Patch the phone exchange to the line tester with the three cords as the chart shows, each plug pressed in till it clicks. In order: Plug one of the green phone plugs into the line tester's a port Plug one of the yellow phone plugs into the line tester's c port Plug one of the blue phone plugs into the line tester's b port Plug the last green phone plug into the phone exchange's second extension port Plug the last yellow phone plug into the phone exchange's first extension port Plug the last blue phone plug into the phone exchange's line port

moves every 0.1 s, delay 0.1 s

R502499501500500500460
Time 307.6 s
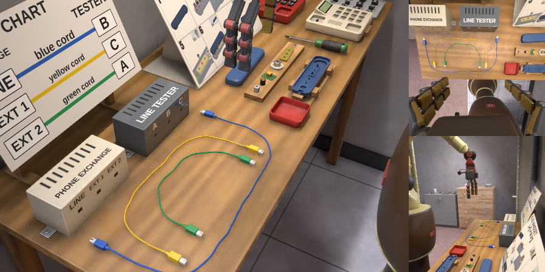C541 R526607428505600498544500590132e609475405

R502503501500496500460
R501509502500489500460
R501515503500478500500
R500518503500466500460
R500520503500457501460
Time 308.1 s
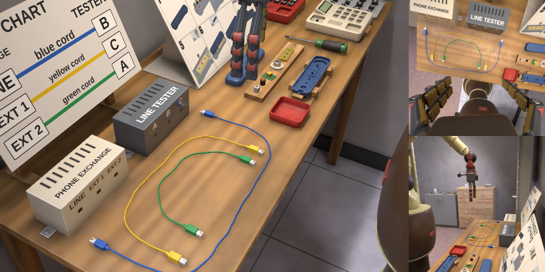C541 R526612428506600499521500598118e607476406

R501519503500453501460
R502518503500452501460
R501518503500451501460
R501520503500451500460
R500520504500451500460
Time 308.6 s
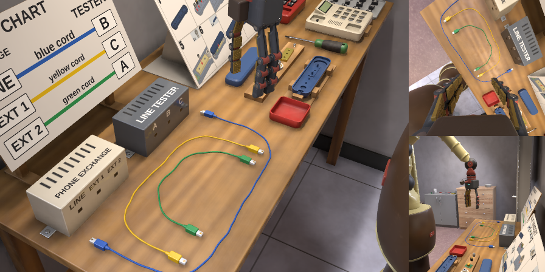C541 R527623428504600503438500579073e600480408

R500519504500451501460
R500517504500451501465
R501516503500452501500
R501516503500452501500
R501517503501451501500
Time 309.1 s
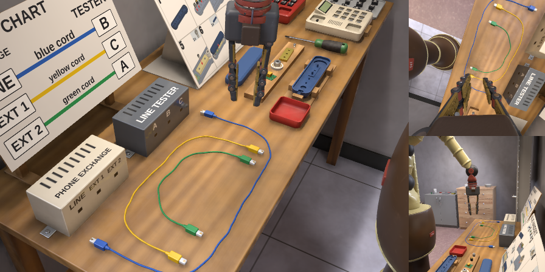C541 R529634430500600505400500501027e593484411

R501519503501451500500
R501519503500452500500
R501518503500454500500
R501517503500462501500
R501517504500474501500
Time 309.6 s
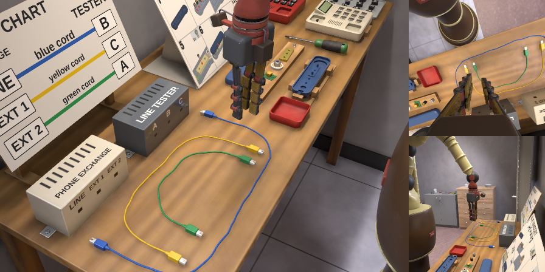C541 R530643433497600504429500429024e586490414

R501515504500485501500
R502513502
R501508500
hold
R501499500
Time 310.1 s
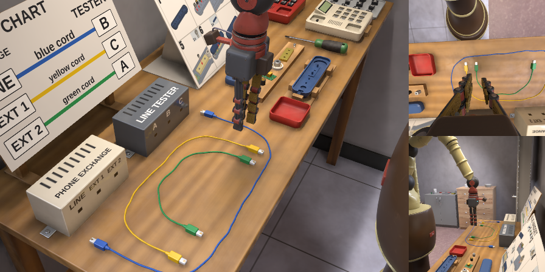C541 R530652435495600503450500413024e581494416

R502498501500500500500
hold
R501503501
R502511500
R503522500500501500500
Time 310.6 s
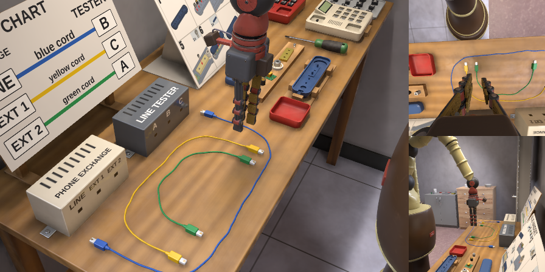C541 R530652435495600503450500413024e581495416

R503531500
R504535500
R503532500
R502525500
R502520499
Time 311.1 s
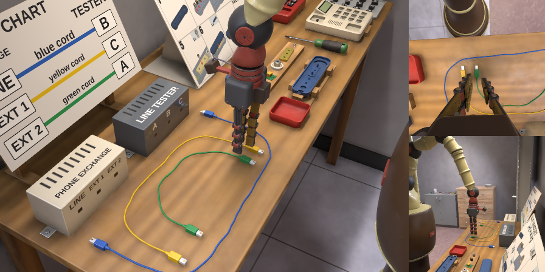C541 R530670435496600503450500414024e572505420

R501514500
R501510500500501501476
R502506500
R502501500500500500500
R501498501
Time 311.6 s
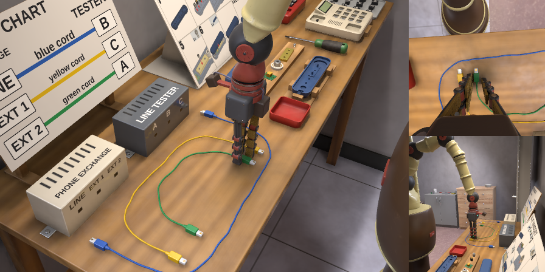C541 R531677435495600503449500414022e567511421

hold
hold
hold
R501493501
R501484501
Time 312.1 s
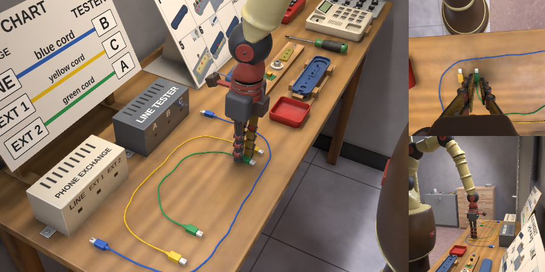C541 R531676435496600503449500414013e567511421

R499479501500503500500
R497482501500507500500
R492487501500517500500
R489490500500530500500
R487493500500540500500
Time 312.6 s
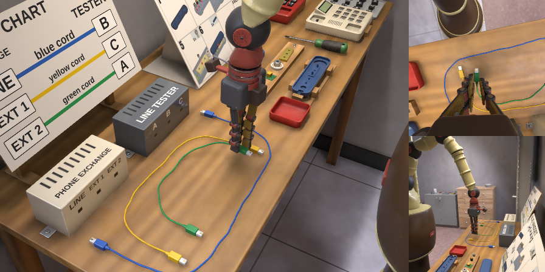C541 R528668435496600504434500425013e571506420

R486496500500545500500
R485498500500548500500
R485498501500549501500
R486499501500549501500
R486499501500549501500
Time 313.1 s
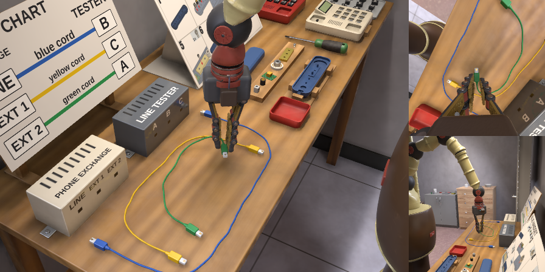C541 R518667433500600506400500500013e568507419

R486499500500548500500
R486498500499548500500
R486498501499549501500
R486497501500549501500
R486497501500549500500
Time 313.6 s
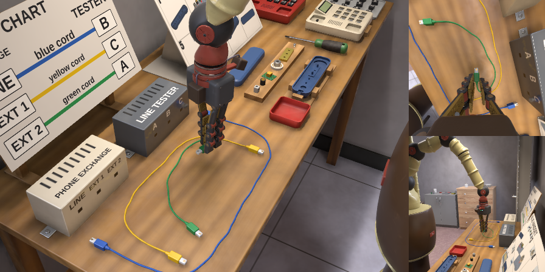C541 R508668432504600503438500578013e565510419

R485498500500549500500
R485499500500549500500
R486500499500548500500
R485499500500543501500
R487499502500535501500
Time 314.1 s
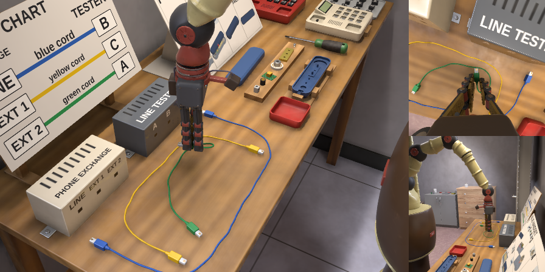C541 R497668434505600499521500598013e561513418

R486499504499523501500
R485499506499512501500
R484498507500504500500
R487498507
R491498505
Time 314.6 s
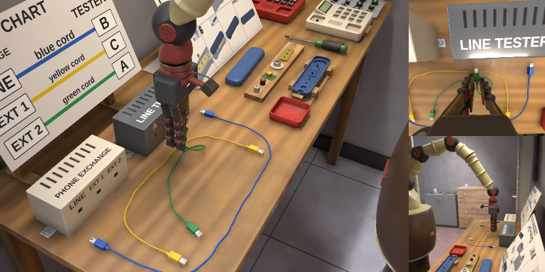C541 R489668437505600497549500587013e557517419

R497498502
hold
hold
hold
hold
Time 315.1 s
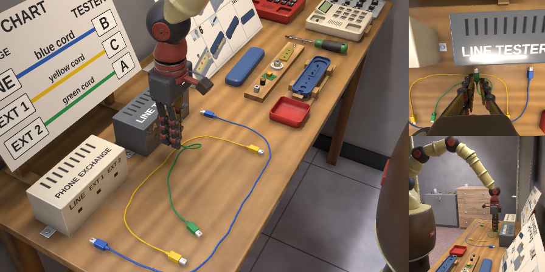C541 R487668438504600497548500587013e556518420

hold
R502497501
hold
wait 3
R500498500500501500500
R498497501
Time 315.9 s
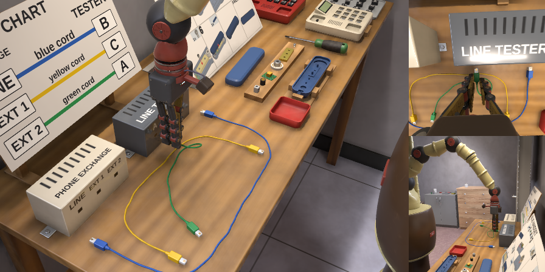C541 R487668438505600497548500587013e556518420

R497497501
R497497501
R497498501
R496498503
R496498504
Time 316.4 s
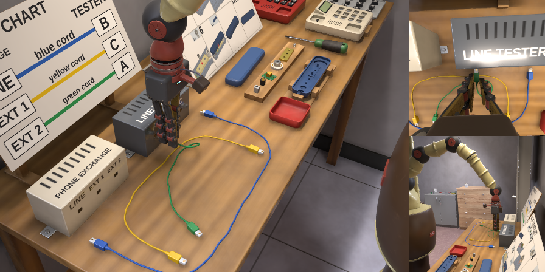C541 R485667438505600497549500587013e556519420

R496498504
R497499503
R496499503
R495500504
R494500504
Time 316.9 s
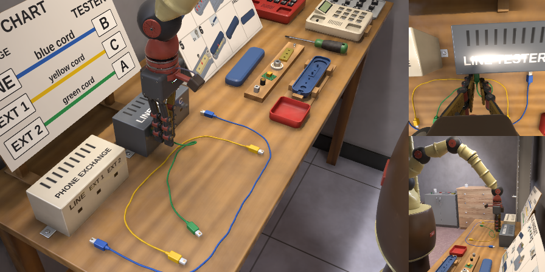C541 R483667440505600497549500587013e555520421

R495500504
R494500504
R493499505
R494499505
R501498500500500500500
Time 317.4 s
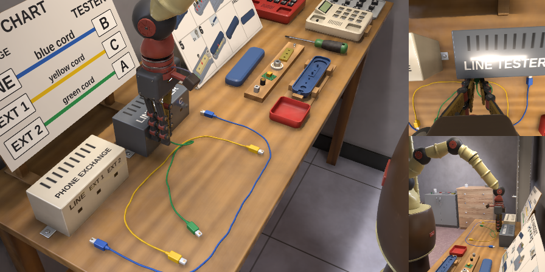C541 R481668441506600497549500587013e553522421

R501498500501500501500
hold
hold
R501498501500500501500
hold
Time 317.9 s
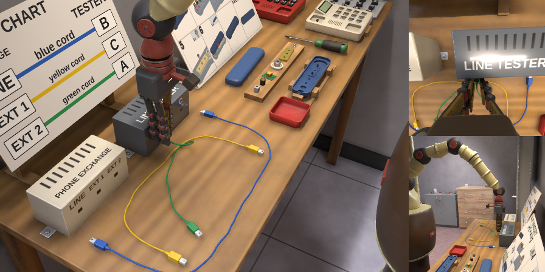C541 R481668441506600497549500587013e553522421

hold
R502498500
R504498499
R504498499500500501500
hold
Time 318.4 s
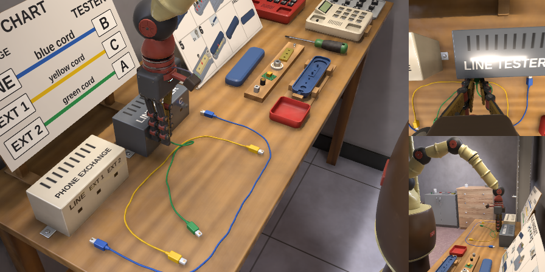C541 R481668441505600497549500587013e554521421

hold
R502498500500500500500
hold
hold
hold
R501498500
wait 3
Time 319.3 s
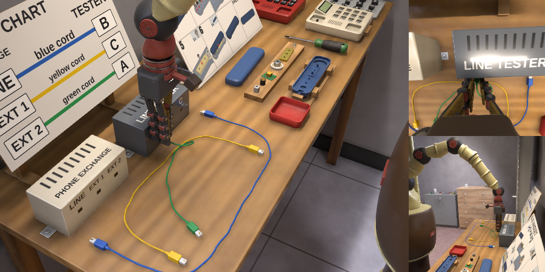C541 R481668441504600497549500587013e554521421

R501498500500500500514
R501498500500500500511
hold
hold
hold
hold
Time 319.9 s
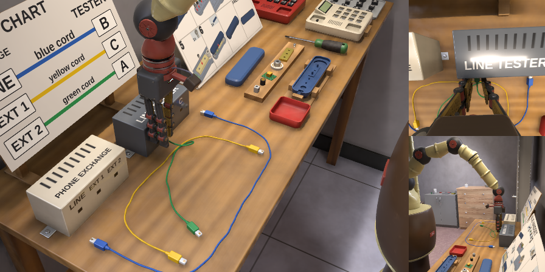C541 R481668441505600497549500587026e554521421

R502497501
R505489499
R510479497
R516479497
R521486500500498500500
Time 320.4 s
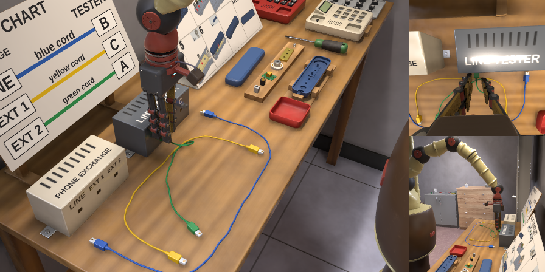C541 R483662440504600497549500587024e556518420

R522494502500490500500
R520497503500480500500
R521498502500468499500
R521498502500459499500
R522498502500454500500
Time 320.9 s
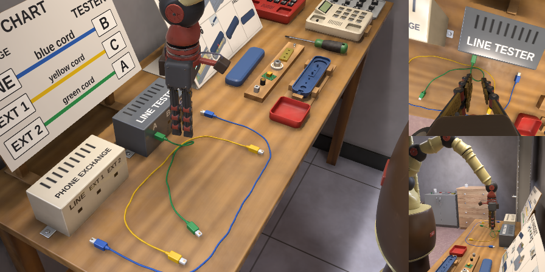C541 R493660439505600499522500597024e562511420

R522499502500453500500
R523500502500452500500
R523499502500452500500
R522499503500452500500
R522499504500452500500
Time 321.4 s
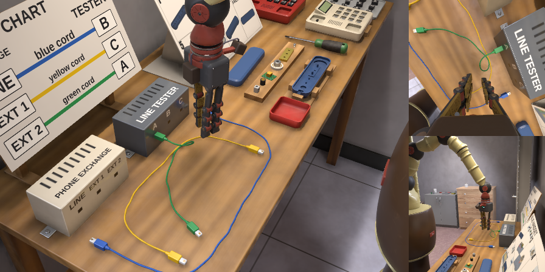C541 R508661439503600503434500575024e568507421

R522499503500452500500
R522498503501452500500
R523499502501452499500
R521499502500452500500
R520499503500453500500
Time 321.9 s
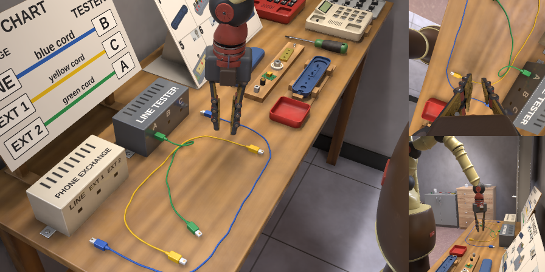C541 R521661441500600505400500496024e573504422

R521498503500453500500
R521499502500454500500
R521501502500458500500
R518505502500468500500
R516508501500480499500
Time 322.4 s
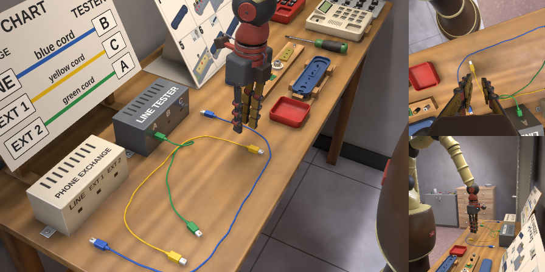C541 R532661443496600504430500429024e578501423

R512510500500490499500
R507511500500496500500
R504507500
hold
hold
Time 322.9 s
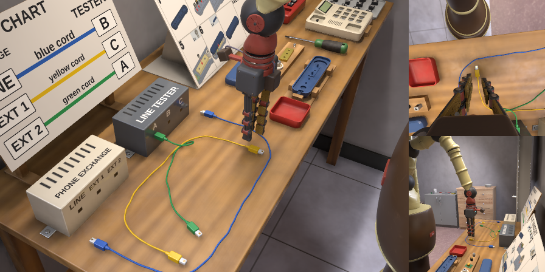C541 R536667444496600503445500416024e577504425

hold
hold
R500506500500500500504
R500514499
R500517498
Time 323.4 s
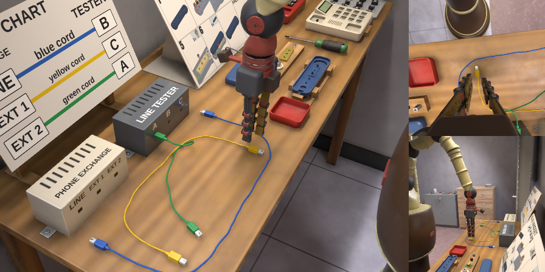C541 R536669444496600503445500416024e576504425

R500515499
R501512499
R501508499500499501472
R502503500
hold
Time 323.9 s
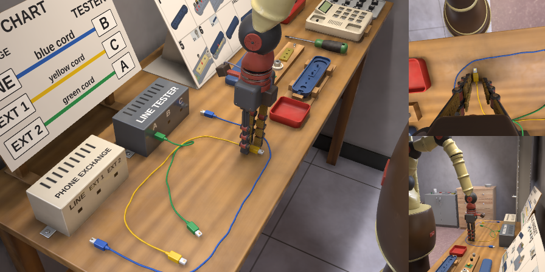C541 R536676443496600503446500416028e571510426

hold
hold
hold
hold
hold
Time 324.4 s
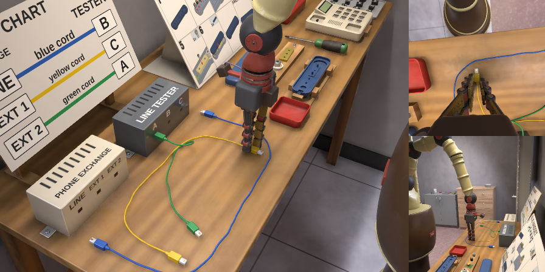C541 R536676443496600503446500416013e571510426

R501497500
R501491501
R500484502500501500500
R499482503500504500500
R497484503500509500500
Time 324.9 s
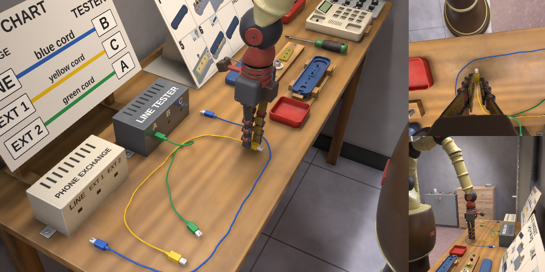C541 R536672444495600503445500417013e573508426

R495488505500521500500
R493491506500534500500
R491495507500542500500
R490496508500546500500
R489497508500548500500
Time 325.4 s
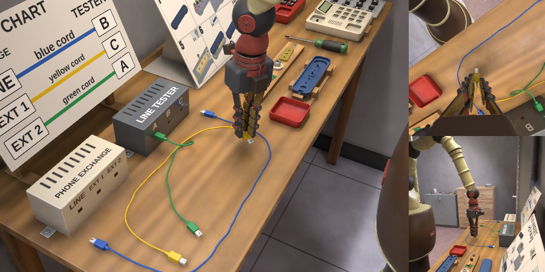C541 R531668445498600505410500457013e574506426

R489498508500549500500
R489499508500549500500
R490499507500548500500
R489498508500548501500
R489498508500548501500
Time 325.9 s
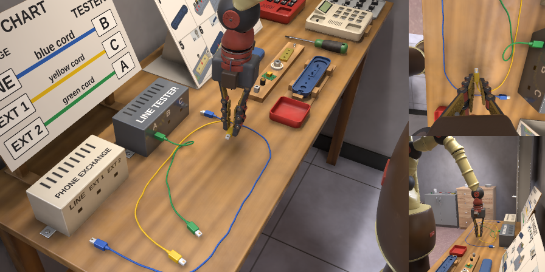C541 R523668447503600505410500543013e572508427

R488498508500549500500
R487498509500549500500
R488498509500548500500
R490499508500548500500
R489498508500549501500
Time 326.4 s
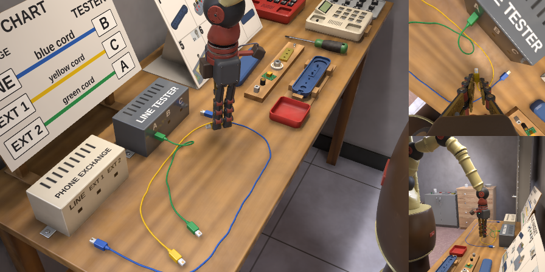C541 R514668452506600501477500597013e569511429

R489498508500547501500
R489498508500539500500
R489498508500530500500
R488498508500518500500
R488499508500507500500
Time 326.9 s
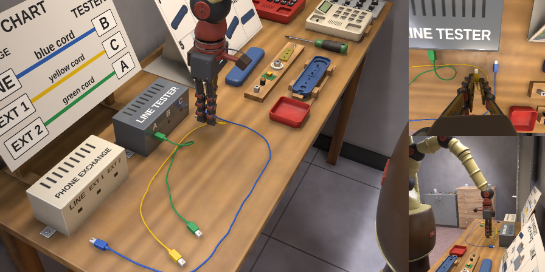C541 R506668458505600497546500589013e566514431

R487498509500502501500
R490499508
R494499506
hold
hold
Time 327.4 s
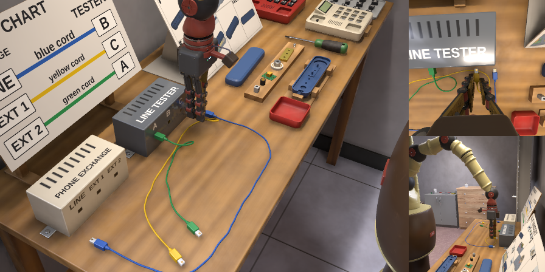C541 R501668462505600497549501587013e564517433

hold
hold
R501498500
R499497499
R498497499
R497497500
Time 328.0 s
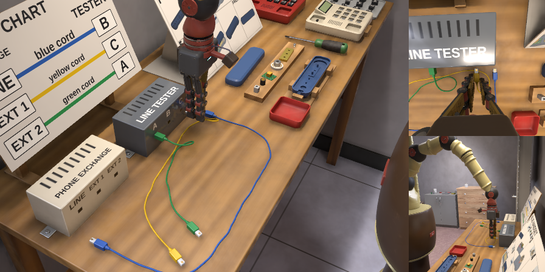C541 R501668462504600497549500587013e564517433

R497498502
R496498503
R496498503
R496498503
R496499503
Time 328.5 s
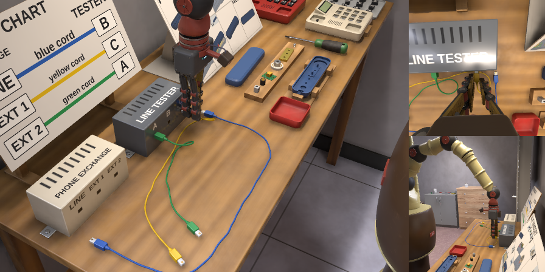C541 R498668462504600497549500587013e563518433

R496499503
R495499504
R493499505
R491499506501500501500
R500499501501500501500
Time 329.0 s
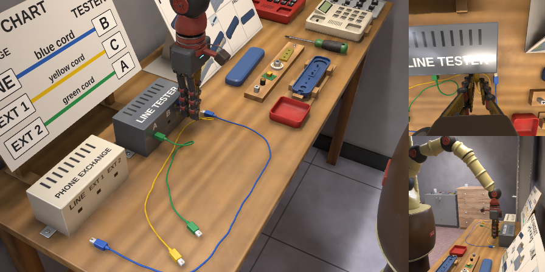C541 R497668463506600496549500587013e561520434

hold
hold
hold
hold
hold
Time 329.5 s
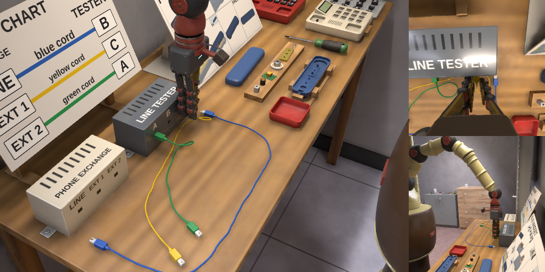C541 R496668464505600497549500587013e562519434

R505499497500500500500
R506499497
hold
R502499499
hold
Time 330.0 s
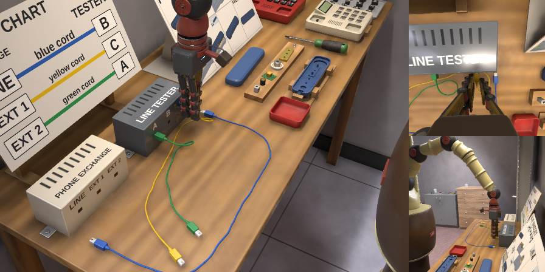C541 R498668463505600498549500587013e562518433

hold
hold
hold
hold
hold
R503499499
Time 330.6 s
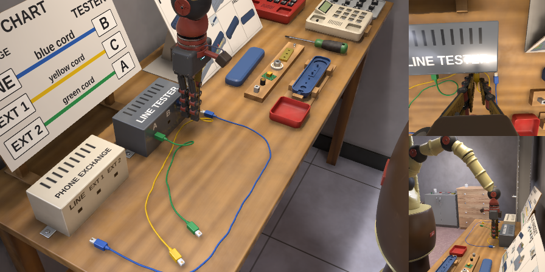C541 R497668463505600498549500587013e562518433

R505499498
R505496498
R503494499
R502495500
hold
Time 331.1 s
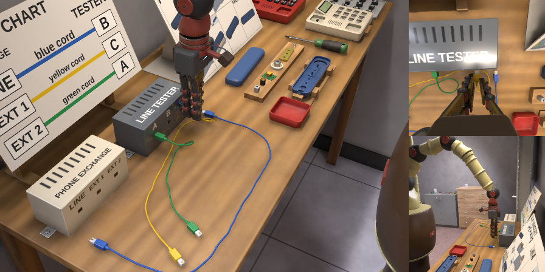C541 R499667462505600498549500587013e563517433

R501498501
hold
hold
R499498501
R497498502
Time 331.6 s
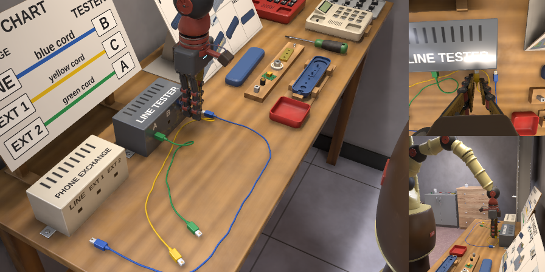C541 R498667462505600497549500587013e563517433

R495499503
R495499504
R496499504
R494499504
R493498504
